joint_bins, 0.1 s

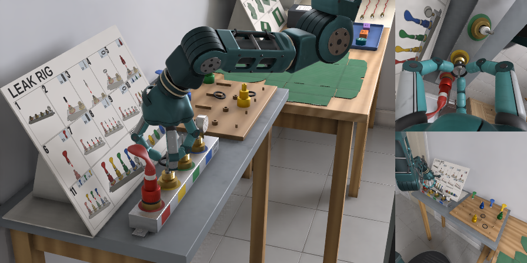R joints -36 10 91 -30 -74 -130, 436 192 66, 0 -1 -100, -98 22 0, 28, tips 0 -25 136, 16 9 137, -20 12 137. Torso joints 842. Base. Camera 262 1167 605, 11 -90 -43, -99 -12 0

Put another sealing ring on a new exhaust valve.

128 128 124 127 132 131 23 128 128 128 127 128 127 128 128 128 128 128 128 128
